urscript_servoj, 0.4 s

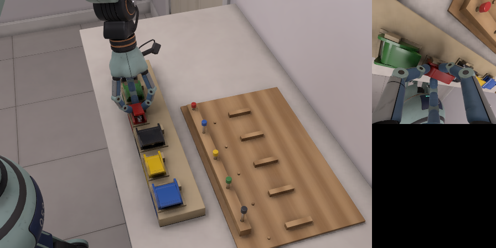R joints -38 21 121 -29 42 149, 325 187 63, 6 -26 -96, 3 -96 26, 24, tips 0 -18 145, 18 10 146, -19 10 146. Torso joints 280. Base. Camera 273 -580 794, 16 67 -73, 97 -23 0
servoj([-0.6596, 0.3748, 2.1126, -0.5029, 0.7331, 2.6038])
rq_move(212)
set_thumb([0.000, -0.018, 0.145])
set_index([0.018, 0.010, 0.146])
set_middle([-0.019, 0.010, 0.146])
set_torso([0.280])
set_base([0.000, 0.000, 0.0000])

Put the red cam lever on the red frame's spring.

servoj([-0.6594, 0.3747, 2.1129, -0.5032, 0.7319, 2.6042])
rq_move(217)
set_thumb([0.000, -0.017, 0.145])
set_index([0.017, 0.009, 0.146])
set_middle([-0.018, 0.010, 0.146])
